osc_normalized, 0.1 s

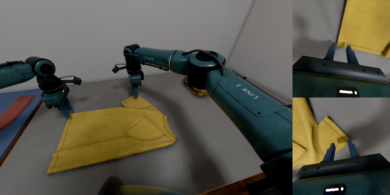R 614 -88 821, 0 1 -100, 100 1 0, 40. L 547 223 821, 0 -1 -100, -100 0 0, 33. Base. Head -14 39. Camera 112 -21 1194, 75 -19 -63, -25 -97 0

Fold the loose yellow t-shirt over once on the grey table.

[0.003, -0.006, -0.031, 0.000, 0.000, 0.000, 0.28, 0.000, -0.001, -0.035, 0.000, 0.000, 0.000, 0.40, 0.000, 0.000, 0.000, 0.000, 0.000]
